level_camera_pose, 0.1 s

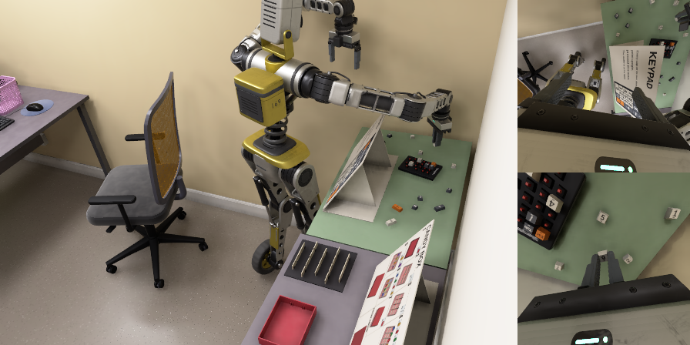R 603 1142 1567, 0 100 0, -18 0 98, 15. L 236 775 1642, 0 100 0, 67 0 -75, 110. Base. Camera 1197, -8 61 79, 99 12 0
R651786642500600500482500598015 L559694661500600500567500425110 B500500500

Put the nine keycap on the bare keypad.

R647784637500600500448500585012
